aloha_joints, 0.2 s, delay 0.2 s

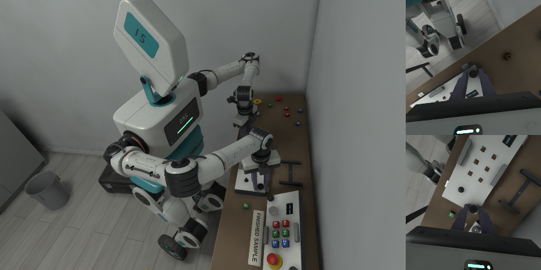R joints 105 7 -108 86 -73 75 -55, 445 19 53, 0 0 -100, 77 64 0, 32. L joints 83 67 -81 142 -90 94 68, 287 237 54, 0 0 -100, 12 99 0, 33. Torso joints 244. Base. Camera 664 -516 868, -48 57 -67, 84 53 -16
[1.452, 1.177, -1.414, 2.481, -1.565, 1.635, 1.183, 0.25, 1.839, 0.117, -1.887, 1.507, -1.277, 1.312, -0.960, 0.25, 0.244, 0.000, 0.000, 0.000]

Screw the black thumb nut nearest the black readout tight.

[1.424, 1.173, -1.392, 2.478, -1.573, 1.644, 2.146, 0.25, 1.783, 0.132, -1.822, 1.503, -1.337, 1.365, -1.913, 0.25, 0.245, 0.000, 0.000, 0.000]
